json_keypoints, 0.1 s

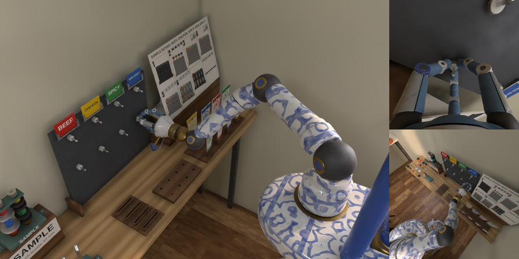R 789 -64 186, 100 -4 -1, 1 0 100, 12, tips 0 -14 146, 12 7 146, -11 7 146. Base. Camera 38 791 1088, 38 -65 -65, -86 -51 0
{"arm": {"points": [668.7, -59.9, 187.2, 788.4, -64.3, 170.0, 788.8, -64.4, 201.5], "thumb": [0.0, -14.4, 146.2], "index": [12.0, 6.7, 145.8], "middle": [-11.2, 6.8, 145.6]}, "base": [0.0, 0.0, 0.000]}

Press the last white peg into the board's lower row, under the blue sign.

{"arm": {"points": [666.9, -59.8, 187.8, 786.7, -64.2, 176.1, 787.0, -64.3, 196.7], "thumb": [0.0, -7.5, 143.3], "index": [3.0, 1.7, 141.9], "middle": [-3.3, 1.8, 141.8]}, "base": [0.1, 0.0, 0.000]}
